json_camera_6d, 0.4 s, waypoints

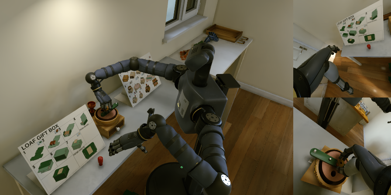R -261 71 1506, -7 80 60, 79 41 -45, 26, tips 15 25 124, 24 66 126, 6 67 125, -10 40 66, -21 39 60. L -80 239 1022, -7 79 61, 100 6 4, 96, tips 15 28 114, 21 -121 114, 4 -122 115, -13 -122 112, -29 -118 91. Base. Camera 1954, 7 -79 -61
{"right": {"position": [-0.261, 0.071, 1.506], "rotation": [0.608, -0.445, 0.658, 0.791, 0.410, -0.454], "gripper": 0.026, "thumb": [0.015, 0.025, 0.124], "index": [0.024, 0.066, 0.126], "middle": [0.006, 0.067, 0.125], "ring": [-0.010, 0.040, 0.066], "little": [-0.021, 0.039, 0.060]}, "left": {"position": [-0.080, 0.239, 1.022], "rotation": [0.008, -0.610, 0.792, 0.998, 0.060, 0.036], "gripper": 0.096, "thumb": [0.015, 0.028, 0.114], "index": [0.021, -0.121, 0.114], "middle": [0.004, -0.122, 0.115], "ring": [-0.013, -0.122, 0.112], "little": [-0.029, -0.118, 0.091]}, "base": [0.000, 0.000, 0.000]}

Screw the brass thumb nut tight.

{"right": {"position": [-0.262, 0.070, 1.506], "rotation": [0.106, -0.603, 0.790, 0.992, 0.117, -0.044], "gripper": 0.021, "thumb": [0.015, 0.027, 0.124], "index": [0.024, 0.061, 0.125], "middle": [0.007, 0.065, 0.125], "ring": [-0.010, 0.040, 0.065], "little": [-0.021, 0.039, 0.060]}, "left": {"position": [-0.080, 0.239, 1.022], "rotation": [0.004, -0.606, 0.795, 0.998, 0.056, 0.037], "gripper": 0.096, "thumb": [0.015, 0.027, 0.114], "index": [0.021, -0.122, 0.114], "middle": [0.004, -0.122, 0.115], "ring": [-0.013, -0.122, 0.112], "little": [-0.029, -0.118, 0.092]}, "base": [0.000, 0.000, 0.000]}
